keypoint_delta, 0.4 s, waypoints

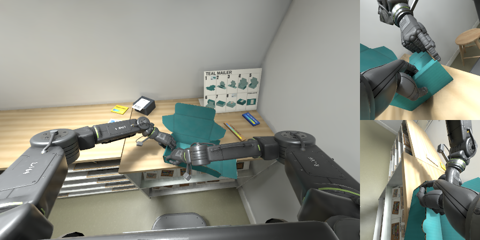R -16 586 238, 0 100 0, -85 0 53, 0, tips 28 65 79, 24 92 102, 4 33 54, -9 32 49, -18 31 46. L -63 603 327, 21 98 -5, -95 21 24, 20, tips 13 -26 103, 18 -59 105, 3 -59 105, -11 -59 102, -23 -56 92. Base. Head -3 48. Camera 1510, 0 74 67, 100 0 0

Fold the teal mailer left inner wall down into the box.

R500500500t500500500i500500500m500500500r500501500l500500501 L491503504517498495524488493t500501500i500499500m500499500r500499500l500498500 B500500500 E499500
